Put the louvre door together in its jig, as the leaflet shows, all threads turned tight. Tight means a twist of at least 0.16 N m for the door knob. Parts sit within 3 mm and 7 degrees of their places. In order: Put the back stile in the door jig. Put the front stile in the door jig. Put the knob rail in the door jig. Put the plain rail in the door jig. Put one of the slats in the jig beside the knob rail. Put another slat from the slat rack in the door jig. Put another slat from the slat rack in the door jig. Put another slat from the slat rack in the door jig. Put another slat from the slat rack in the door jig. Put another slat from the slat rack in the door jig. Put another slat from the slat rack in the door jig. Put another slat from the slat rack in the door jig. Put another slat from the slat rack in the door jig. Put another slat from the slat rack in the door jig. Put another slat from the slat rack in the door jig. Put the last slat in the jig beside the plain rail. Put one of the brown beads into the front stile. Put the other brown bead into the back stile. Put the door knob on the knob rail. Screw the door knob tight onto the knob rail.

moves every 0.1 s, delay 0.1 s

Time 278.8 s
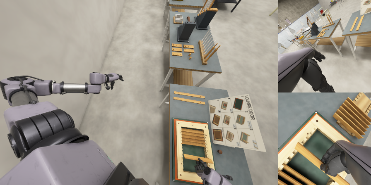C566 R619718203506571570491571430000t515539624i521554625m505553625r488542556l472539551e550643145 L454673347500600500433500426096t515512623i526395624m505394625r484394622l460398603e370592295

hold
R501500499500500500500t505528486r500501500l500501500
hold
R500501501
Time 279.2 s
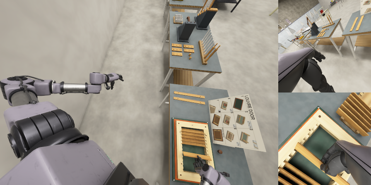C566 R619720205507570572492572431000t515539624i521554625m505553625r488542556l472539551e549644149 L454673346500600500433500426096t515512623i526395624m505394625r484394622l460398603e370592295

R502505507499497498500
R504509512498494497500
R503509513
R502507510499498500500
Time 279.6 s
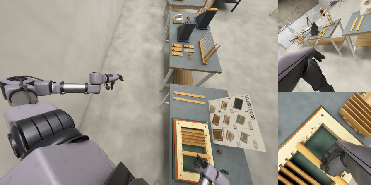C566 R620723208505570571496571430000t515540624i521554625m505553625r488543556l472540551e549645153 L454673346500600500433500426096t515512623i526395624m505394625r484394622l460398603e370592295

R501506506
R501504505
R502502503
R503502502
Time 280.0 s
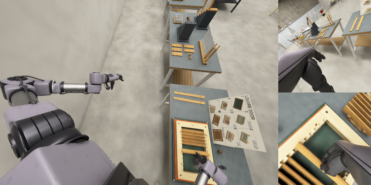C566 R620725211504571570498571429000t515540624i521554625m505553625r488543556l472540551e550647158 L454673346500600500433500426096t515512623i526395624m505394625r484394622l460398603e370592295

R502502502500502499500
R501501503500503498500
R501501504500502498500
R501502503499502498500
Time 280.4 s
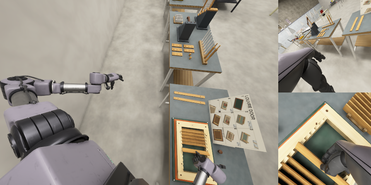C566 R621726212506571570497571429000t515540624i521554625m505553625r488543556l472540551e549647160 L454673346500600500433500426096t515512623i526395624m505394625r484394622l460398603e371592295

R501501502
hold
hold
R501500501
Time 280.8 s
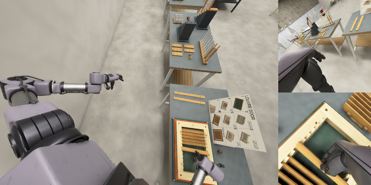C566 R620727213508571570497570429000t515540624i521554625m505553625r488543556l472540551e548648161 L454673346500600500433500426096t515512623i526395624m505394625r484394622l460398603e371592295

R500501502
R500502504
R501504506
R501506508
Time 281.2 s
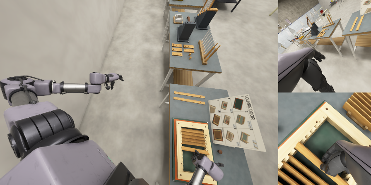C566 R620727214508571570497570429000t515540624i521554625m505553625r488543556l472540551e548648162 L454673346500600500433500426096t515512623i526395624m505394625r484394622l460398603e371592295

R501507509
R502507509500499500500
R501507509
R500505507
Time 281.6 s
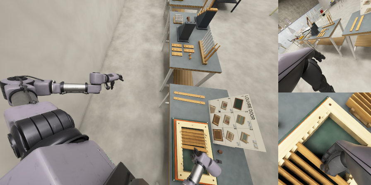C566 R621730218508571570497570429000t515540624i521554625m505553625r488543556l472540551e549648167 L454673346500600500433500426096t515512623i526395624m505394625r484394622l460398603e370592295

R500504505t503521491i499488495m500489495
Rt501507497i500496498m500496498
Rt500499500i500501500m500501500
hold
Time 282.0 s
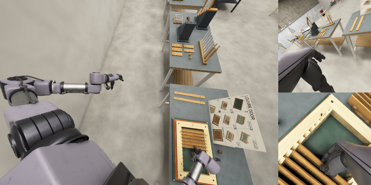C566 R621732220508571570497570429001t515538624i521555625m505554626r488543556l472540551e549649170 L454673346500600500433500426096t515512623i526395624m505394625r484394622l460398603e370592295

Ri500501500m500501500
Rt500500499i500501500m500501500
Rt500498500i500503500m500503500
Rt500495500i500505500m500506499r500499503l500499502
Ri500504500r500499505l501498505
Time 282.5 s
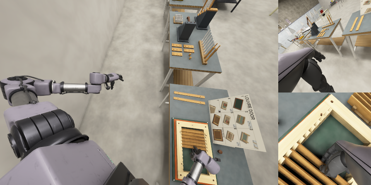C566 R621732220508571570497570429006t515536624i521558625m505557626r488543556l472540551e549648170 L454673346500600500433500426096t515512623i526395624m505394625r484394622l460398603e370592295

Rt500497501m500503500r500499505l501498506
R500498499r500499506l500499505
R499490492r500499505l500500504
R499480485r500499504l500500502
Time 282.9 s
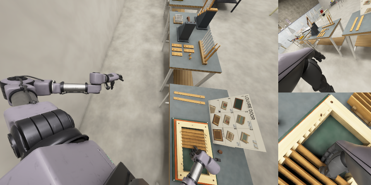C566 R621731219508571570497570429014t515532625i522561625m505561625r489541563l473538558e549649170 L454673347500600500433500426096t515512623i526395624m505394625r484394622l460398603e370592295

R498468481499500500500
R497461479498500501500
R494471467494501502500
R492485455490501502500
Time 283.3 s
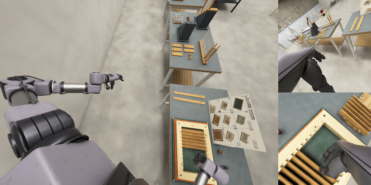C566 R620717210508573567497568427014t515532625i522561625m505561625r489540566l473538559e548647156 L454673346500600500433500426096t515512623i526395624m505394625r484394622l460398603e371592295

R490495449488500502500
R490498450488500502500
R490499449488501502500
R490499448488501502500
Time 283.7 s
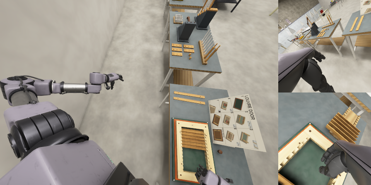C566 R615715188506584553494554416014t515532625i522561625m505561625r489540566l473538559e547641141 L454673346500600500433500426096t515512623i526395624m505394625r484394622l460398603e371592295

R490500448488501502500
R491499450488501502500
R490499450487501502500
R490499448487501502500
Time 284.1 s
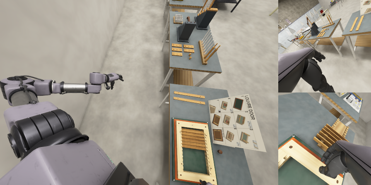C566 R611715165505593537491537407014t515532625i522561625m505561625r489540566l473538559e547634128 L454673347500600500433500426096t515512623i526395624m505394625r484394622l460398603e371592295

R490500449488501502500
R491500449488501502500
R490500448487501502500
R490500449487501502500
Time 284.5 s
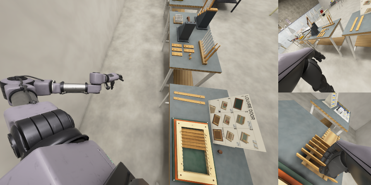C566 R607715141503598519489519402014t515532625i522561625m505561625r489540566l473538559e548625118 L454673346500600500433500426096t515512623i526395624m505394625r484394622l460398603e371592295

R490500449487501502500
R490502451488501502500
R491510455489500501500
R493520463490500501500
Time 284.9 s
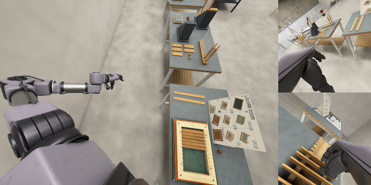C566 R603716119500600501488501401014t515532625i522561625m505561625r489540566l473538559e547620113 L454673346500600500433500426096t515512623i526395624m505394625r484394622l460398603e371592295

R495525479
R498524493498500500500
R500514499
R500505501
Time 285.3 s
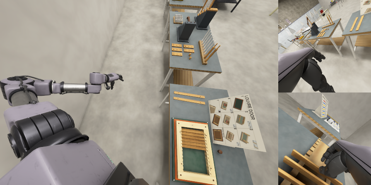C566 R601726110499600494488494401014t515532625i522561625m505561625r489540566l473538559e543628119 L454673346500600500433500426096t515512623i526395624m505394625r484394622l460398603e370592295

hold
hold
R500508501
R500515501
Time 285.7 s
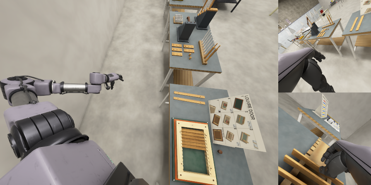C566 R601726110499600493488493401014t515532625i522561625m505561625r489540566l473538559e542629120 L454673346500600500433500426096t515512623i526395624m505394625r484394622l460398603e370592295

R499516501
R500512500
R500507500
hold
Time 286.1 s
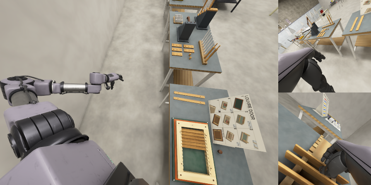C566 R601733110499600494488494401014t515532625i522561625m505561625r489540566l473538559e542634126 L454673346500600500433500426096t515512623i526395624m505394625r484394622l460398603e370592295

hold
Rt500503500i500498500m500498500
Rt500506500i500495500m500495500
Rm500495500
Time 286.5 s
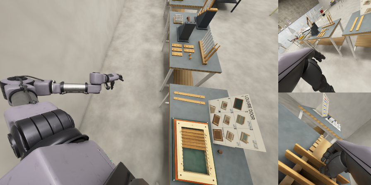C566 R601733110499600493488493401012t515534625i522560625m505560625r489540566l473538559e542634126 L454673346500600500433500426096t515512623i526395624m505394625r484394622l460398603e370592295

Rt500506500i499494500m500495500
Rt500506500i499494500m500495500
Rt500501500i499494500m500499500
Rt501512495i500494497m500495497r500500499
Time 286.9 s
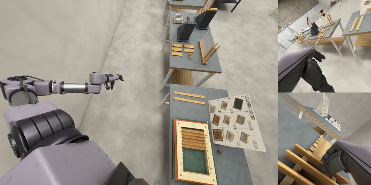C566 R601733110499600493488493401003t515538626i521555626m505555626r489540566l473538559e542634126 L454673346500600500433500426096t515512623i526395624m505394625r484394622l460398603e370592295

R500501500t503524489i499489494m500490494r500500497l500500497
R500499500t505533483i499486492m500486492
R500487500t504531485i499485493r500500497
R501473500i499484493m500485492r500500497l500500498
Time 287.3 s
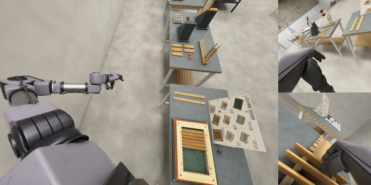C566 R601732111499600494488494401000t515540624i521555625m505555625r489540563l473538556e542634126 L454673347500600500433500426096t515512623i526395624m505394625r484394622l460398603e371592295

R502463503501501500500l500500498
R503461511503500500500r500500497l500500498
R505473527508500500500
R508486544513500499500t505529486r500501497l500501498
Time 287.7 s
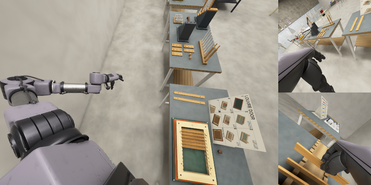C566 R602717114500600496488496401000t514540624i521555625m505555625r489540559l473538554e544623114 L454673346500600500433500426096t515512623i526395624m505394625r484394622l460398603e371592295

R510496553516500499500
R511500554517500499500
R511501553516500499500m500486492r500501499l500501498
R510500552515500499500
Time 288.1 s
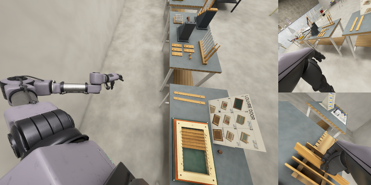C566 R606715137502598519488519403000t515540624i521555625m505554625r488541557l473539552e549620114 L454673346500600500433500426096t515512623i526395624m505394625r484394622l460398603e370592295

R511500554516500498500
R511501553516500498500
R511501553516499499500
R511501553516499499500
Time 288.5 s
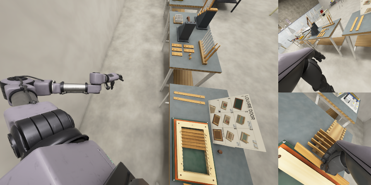C566 R611715161504591541489541410000t515540624i521555625m505554625r488542557l472540551e549627120 L454673346500600500433500426096t515512623i526395624m505394625r484394622l460398603e370592295

R511501553516500498500
R510502553516500498500
R511503553516500498500
R510504548514500498500
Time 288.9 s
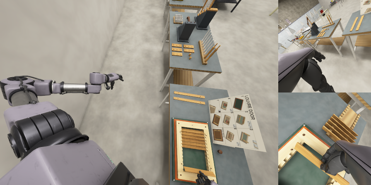C566 R615716185506579561490562422000t515540624i521555625m505554625r488542557l472540551e550634130 L454673346500600500433500426096t515512623i526395624m505394625r484394622l460398603e370592295

R507510534510500499500
R503516520506500499500
R501511508
R500504502501500500500
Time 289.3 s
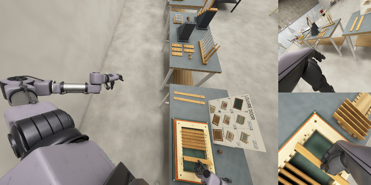C566 R618720199507570571491572431000t515540624i521555625m505554625r488542557l472540551e549641141 L454673346500600500433500426096t515512623i526395624m505394625r484394622l460398603e370592295

hold
hold
R501505506500498499500
R503510512500495499500
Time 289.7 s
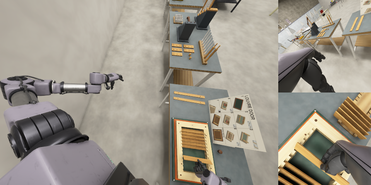C566 R618721199507569572492572431000t515540624i521555625m505554625r488542557l472540551e549641142 L454673346500600500433500426096t515512623i526395624m505394625r484394622l460398603e370592295

R502510514
R502507509
R500506506
R501504505500499500500
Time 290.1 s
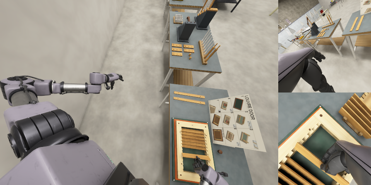C566 R619724204504569572495572431000t515540624i521555625m505554625r488542557l472540551e549644149 L454673346500600500433500426096t515512623i526395624m505394625r484394622l460398603e370592295

R502503503
R503501502
R502501502500502499500
R500502503499503498500
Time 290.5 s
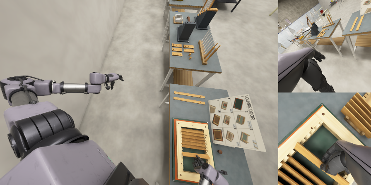C566 R620726205503569572496572431000t515540624i521555625m505554625r488542557l472540551e550645152 L454673346500600500433500426096t515512623i526395624m505394625r484394622l460398603e370592295

R500502504499502498500
R500502504500502498500
hold
hold
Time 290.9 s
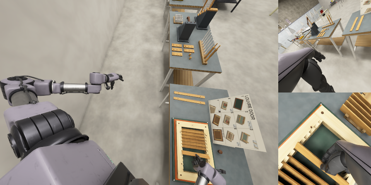C566 R619727207508569572495572431000t515540624i521555625m505554625r488542557l472540551e548646154 L454673346500600500433500426096t515512623i526395624m505394625r484394622l460398603e371592295

Rt506529486i499483493r500501499l500501500
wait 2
R500500501
R500501502
R500503504
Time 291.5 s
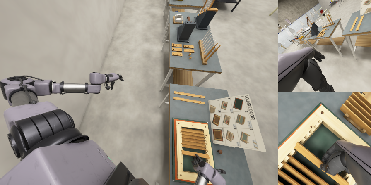C566 R619727207508569572495572431000t515540624i521555626m505554625r488543556l472540551e548646154 L454673346500600500433500426096t515512623i526395624m505394625r484394622l460398603e371592295

R501505506
R502506508
R501507509
R502507509
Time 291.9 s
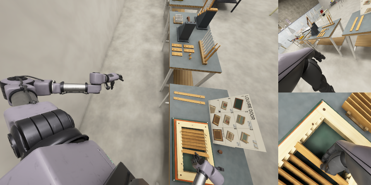C566 R620729210508569572495572431000t515540624i521555626m505554625r488543556l472541551e548647157 L454673346500600500433500426096t515512623i526395624m505394625r484394622l460398603e371592295

R502507509
R501505507
R501503504t504523490i499487494m500490495
Rt501508497i500495498m500496498
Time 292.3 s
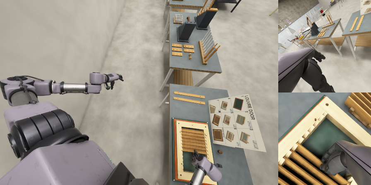C566 R620731213508569572495572431000t515540624i521555626m505554625r488543556l472541551e549648162 L454673346500600500433500426096t515512623i526395624m505394625r484394622l460398603e371592295

R500501501t500499500i500501500m500501500
hold
Ri500501500m500501500
Rt500499500m500501500
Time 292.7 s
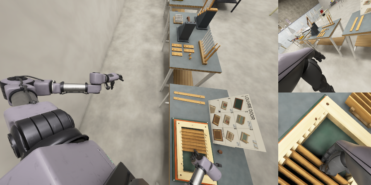C566 R620732214508569572495572431004t515538624i521557626m505556625r488543556l472541551e549648163 L454673346500600500433500426096t515512623i526395624m505394625r484394622l460398603e371592295

Rt500497500i500503500m500503500
Rt500495500i501506500m500505500r500499503l500499502
R500500499500499501500i500504500m500504500r500497506l501498505
Rm500502500r500497507l501497506
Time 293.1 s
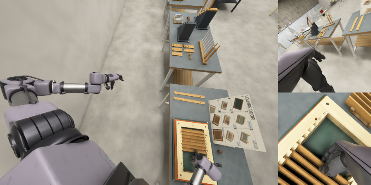C566 R620732214508569572495572431011t515534624i522561626m505559625r488542557l472540552e549648163 L454673346500600500433500426096t515512623i526395624m505394625r484394622l460398603e370592295

R500498498500500500500r500498506l500498505
R499491493r500500504l500499504
R498481486t500499500m500501500r500500503
R498468482499500500500
